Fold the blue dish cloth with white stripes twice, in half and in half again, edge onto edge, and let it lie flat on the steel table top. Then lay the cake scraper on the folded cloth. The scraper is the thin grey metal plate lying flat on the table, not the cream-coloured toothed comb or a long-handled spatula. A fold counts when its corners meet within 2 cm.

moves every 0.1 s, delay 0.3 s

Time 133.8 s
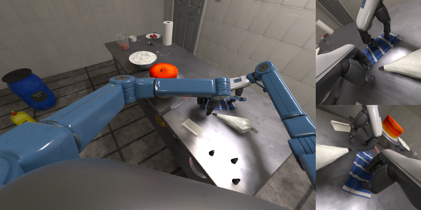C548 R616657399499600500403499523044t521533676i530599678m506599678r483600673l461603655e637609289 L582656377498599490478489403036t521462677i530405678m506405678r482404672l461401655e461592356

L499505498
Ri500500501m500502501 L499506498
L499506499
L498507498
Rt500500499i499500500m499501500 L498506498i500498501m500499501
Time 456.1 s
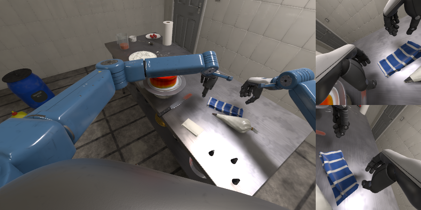C548 R640641389500600501500499600041t522536676i529598678m506599678r482599673l461601656e659608253 L581635403500600499441499419071t521480676i530388678m506388678r482387673l461385655e450576362

R492499501500490500500 L474450514t501491499i500505499m500502499e486475503
R491499501500490500500 L471453515499501500500t500499500i500501500m500501500
R491499501500490500500 L464459519499503501500i500499500m500500501
R490500501500490500500 L458470522500505500500m500499501
R491499502500490500500 L453483525500507500500
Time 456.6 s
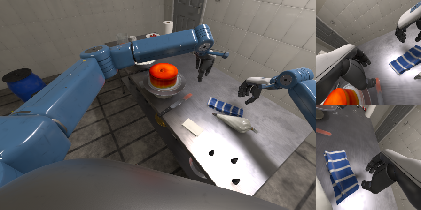C548 R638641390500600501490499599044t521534676i529599678m506599678r482600673l461603655e659608254 L569610411500600499441500419059t521474676i530394678m506393678r482392673l460389655e440563365

R491499502500490500500 L450492527500508500500e465500496
R491499501499490500500 L449497528499508500500
R491500500499490501500 L449498527499509500500
R491499501500490501500 L449499526500509500500
R492500501500490500500 L449499527500508500500
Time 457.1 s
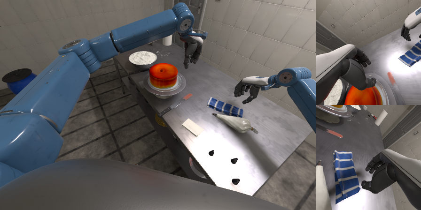C548 R634642391501600501471499596044t521534676i529599678m506599678r482600673l461603655e658608257 L548598423500600500433500425060t521474676i530393678m506393678r482392673l460389655e423559364

R491499501500490500500 L449499527500508500500e479504494
R491499501500490500500 L449499527500509500500e483503495
R491499501500490500500 L449499527500509500500e487503496
R491499501500490500500 L450500527500508500500e491503497
R492499501500490500500 L450499527500508499500e494502498
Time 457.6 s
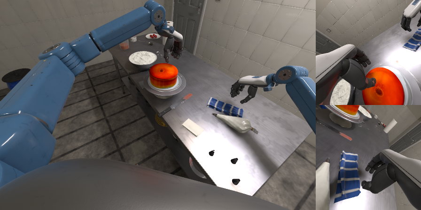C548 R630642392500600500454500589044t521534676i529599678m506599678r482600673l461603655e657608260 L522597438500600499422499437060t521474676i530393678m506393678r482392673l460389655e407561360

R492499501499491500500 L450500526500508500500e498501499
R491499501499490500500 L450503526501508500500e501500501
R491500501500490500500 L454510524501508500500
R491500501500490500500 L461521521500506500500
R491499501500490500500 L470532516500504501500
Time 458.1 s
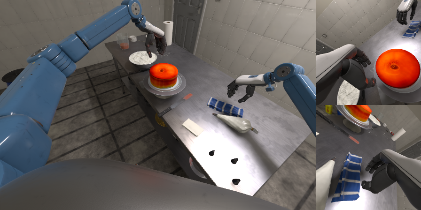C548 R626642393501600500438500579044t521534676i529599678m506599678r482600673l461603655e655607265 L496597453500600499413500451060t521474676i530393678m506393678r482392673l460389655e400561358

R492499501500490500500 L480540511
R492500501499490500500 L486543506
R492500500499490500500 L490543504
R491499501500491500500 L491540504e509517500
R493499500500492500500 L493533503e509512500
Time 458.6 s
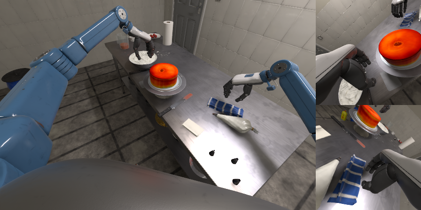C548 R622643394501600500424500565044t521534676i529599678m506599678r482600673l461603655e652607270 L477611463501600499408500460060t521474676i530393678m506393678r482392673l460389655e400566357

R495499500500493500500 L495521501
R497499499 L498510499
hold
hold
hold
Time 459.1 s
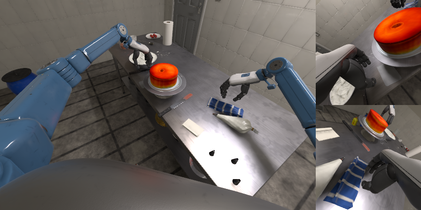C548 R618643394501600500415501552044t521534676i529599678m506599678r482600673l461603655e649606275 L473630465500600500408500460060t521474676i530393678m506393678r482392673l460389655e401574356

hold
hold
R501499499
L501498498
hold
hold
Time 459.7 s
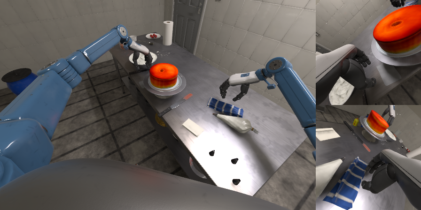C548 R618643395501600500414501552044t521534676i529599678m506599678r482600673l461603655e649606276 L473631466500600500408500460060t521474676i530393678m506393678r482392673l460389655e400575356

hold
R497507496
R495516494
R494522492500499501500
R495521492
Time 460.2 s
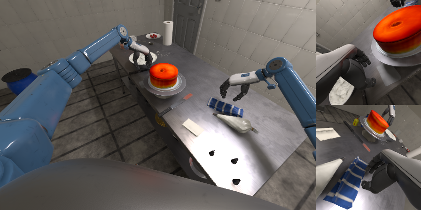C548 R618643395501600500414501552044t521534676i529599678m506599678r482600673l461603655e649606276 L473631465500600500408500460060t521474676i530393678m506393678r482392673l460389655e400575356

R497519494
R498516496
R499509498
hold
hold
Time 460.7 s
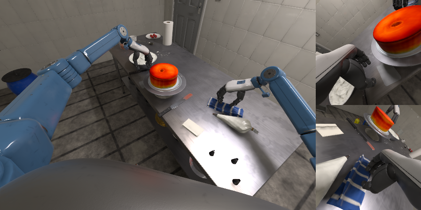C548 R616654392500600500414500551044t521534676i529599678m506599678r482600673l461603655e648611272 L473631465500600500408500460060t521474676i530393678m506393678r482392673l460389655e400575356

hold
R500499499
R500501499
R499502499
R499503499
R500503499
R500503498
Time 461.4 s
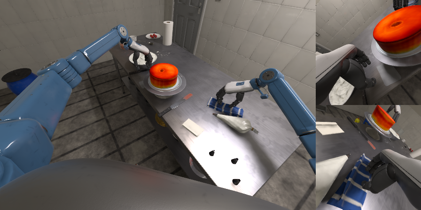C548 R616656392500600500414500551044t521534676i529599678m506599678r482600673l461603655e648612272 L473631465500600500408500460060t521474676i530393678m506393678r482392673l460389655e400575356

Ri501501500
hold
hold
Ri500502500
Rt500503500i500498500m500497500r500496500l500497500
Rt500504500i500497500m500496500r500494500l500495500
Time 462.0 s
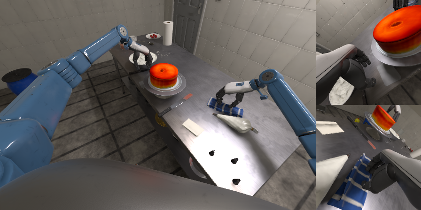C548 R616657392500600500414499551044t521534676i530598678m506599678r482600673l461603655e648612272 L473631466500600500408500460060t521474676i530393678m506393678r482392673l460389655e401575356

Rm500496500l500495500
R500502499t500504500i500497500m500496500r500494500l500495500
Ri500497500m500496500r500494500l500494500
Rt500503500i500497500m500496500r500494500l500494499
R500503498t500504500i500497500m500496500r500494500l500494499
Ri500497500m500496500r500494500l500494500
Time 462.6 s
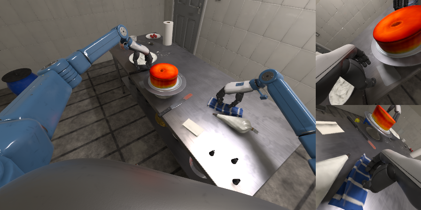C548 R616657392500600500414500551036t521538676i530595678m506594677r482593673l461597656e648612272 L473631466500600500408500460060t521474676i530393678m506393678r482392673l460389655e401575356

Rt500504500m500496500r500494500
R500502499t500504500i500497500m500496500r500494500l501495500
Rt500504500m500496500r500494500l501494500
Rt500504500i500497500m500496500r500494500l500495500
R500503498t500504500m500496500r500494500l500495500
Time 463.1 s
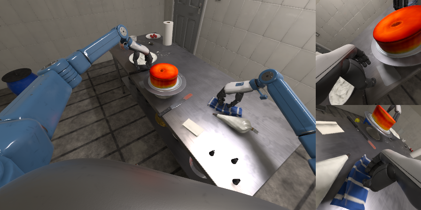C548 R616657392500600500414500551026t521542676i530590677m506588677r482583673l460587655e648612272 L473631466500600500408500460060t521474676i530393678m506393678r482392673l460389655e401575356

Rt500504500i500497500m500496500r500494499l500495500
R500502498t500504500i500498501m500496500r500495499l500495500
Rt500505500i500498501m500496500l500495500
Rt500505500i500497500m500496500l500496500
Rt500505500i500495500m500496500
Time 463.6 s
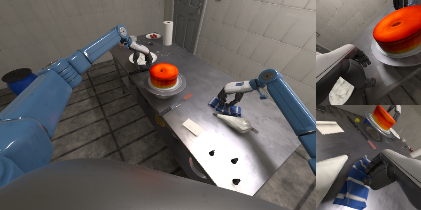C548 R616657392500600500414500551014t521548676i530586677m506581678r482573673l461579655e648612272 L473631466500600500408500460060t521474676i530393678m506393678r482392673l460389655e401575356

Rt500505500m500496500
R501503498t500505500i500496500m500496500
Rt500505500i500495500m500495500
Rt500506500i500495500m500495500
R500503499t500501499i500494500m500499499
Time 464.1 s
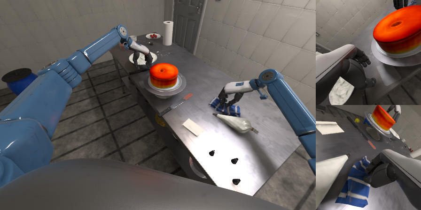C548 R615657392500600500414500551002t521555677i530580678m506575678r482570672l461573655e648612272 L473631466500600500408500460060t521474676i530393678m506393678r482392673l460389655e401575356

Ri500493499
Rt500506498m500498499
Rt501516496i500495497m500495498
Rt502525492i499491495m500493497
R500502498t503531489i498486494m500491496
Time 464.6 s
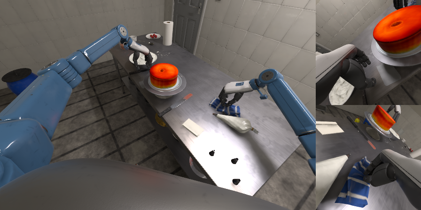C548 R615657392500600500414500551000t521554677i530575679m506574678r482570672l461573655e648612272 L473631466500600500408500460060t521474676i530393678m506393678r482392673l460389655e401575356

R500502498
Rm501491496
hold
hold
R500499499
R500498499
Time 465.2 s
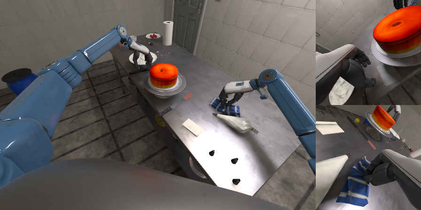C548 R616657392500600500414500551000t521557677i529577679m505574679r482570672l461573655e648612272 L473631466500600500408500460060t521474676i530393678m506393678r482392673l460389655e401575356

R500498499500501499500
R500496499
R500490499502500499500
R501484501504500498500
R501481502505500497500
R501481502505500497500
R501481501506500497500
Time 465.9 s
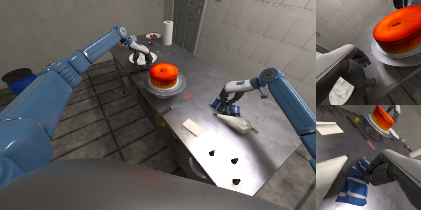C548 R616654392501600502414500551000t521557677i529577679m505574679r482570672l461573655e648612271 L473631465500600500408500460060t521474676i530393678m506393678r482392673l460389655e400575356

R502481501506500497500
R501482501505500497500
R501484502504500498500
R500490501
R500496500501500499500
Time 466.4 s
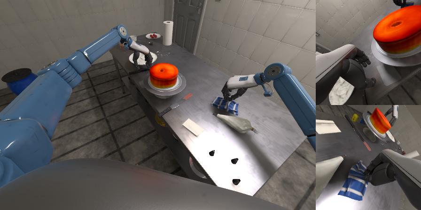C548 R617645394507599512414500552000t521557677i529577679m505574679r482570672l461573655e651609269 L473631465500600500408500460060t521474676i530393678m506393678r482392673l460389655e400575356

R500499499
hold
hold
hold
hold
R499490497503501498500
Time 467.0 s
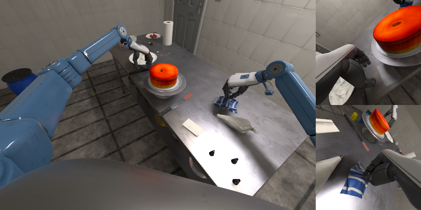C548 R617642395509599514414501552000t521557677i529577679m505574679r482570672l461573655e652608269 L473631465500600500408500460060t521474676i530393678m506393678r482392673l460389655e400575356

R499481496506502497500
R498475496508503496500
R498475496508503495500
R498475495507503495500
R498474496508503495500
R498475496508503495500
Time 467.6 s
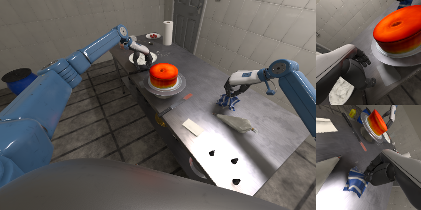C548 R617635394514597521416500554000t521558677i529577679m505574679r482570672l461573655e654607265 L473631465500600500408500460060t521474676i530393678m506393678r482392673l460389655e400575356

R499475496508503495500
R498477496507503496500
R498480497506503496500
R499488498
hold
